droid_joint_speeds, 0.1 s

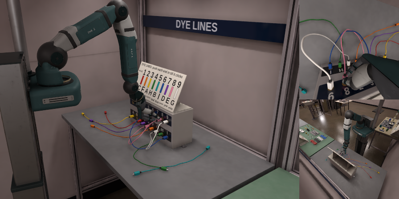R joints -15 56 122 -29 -129, 538 91 151, 84 -26 -48, -27 57 -77, 1, tips 16 36 124, 16 59 125, 7 45 63. Torso joints 904. Base. Camera 27 -1151 737, 34 88 -34, 93 -36 -1

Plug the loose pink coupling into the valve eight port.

[-0.01, 0.02, -0.06, 0.04, 0.01, 1.00, 0.000, 0.000, 0.000, 0.000, 0.000, 0.000, 0.000, 0.000, 0.000, 0.000, 0.000, 0.000, 0.00]
